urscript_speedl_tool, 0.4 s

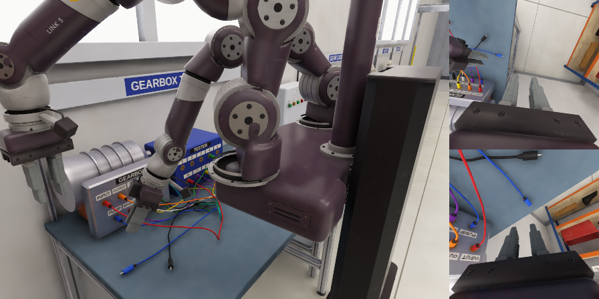R -239 438 601, -47 87 -17, 35 0 -94, 25. L -321 255 449, 0 100 0, -61 0 -79, 25. Base. Camera 1431, 0 36 93, 100 0 0

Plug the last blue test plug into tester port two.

speedl(in_tool([0.048, 0.021, 0.083, -0.29, 0.08, -0.55]), a=5) # right
rq_move(186) # right
speedl(in_tool([-0.001, 0.001, 0.001, 0.00, 0.00, 0.00]), a=5) # left
rq_move(187) # left
set_base([0.000, 0.000, 0.000])
